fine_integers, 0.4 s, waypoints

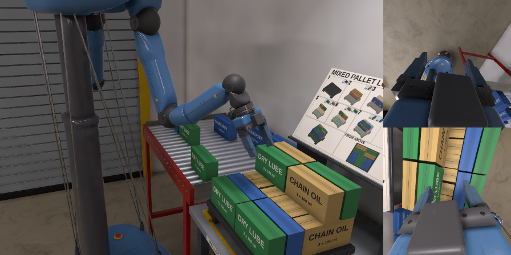R 178 -709 258, 14 -47 -87, -99 2 -16, 76. L 252 658 158, 0 0 -100, 94 -34 0, 94. Base. Camera -655 -1288 687, 63 70 -34, 74 -67 1
17831,-70856,25799,19463,-20655,6573,7583,25159,65809,15754,-25710,-18022,19,9400,0,0,0

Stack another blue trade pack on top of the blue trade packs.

25577,-65331,25672,24139,-16109,7000,7583,25141,65776,15782,-25711,-18022,16,9400,-26,-14,-1
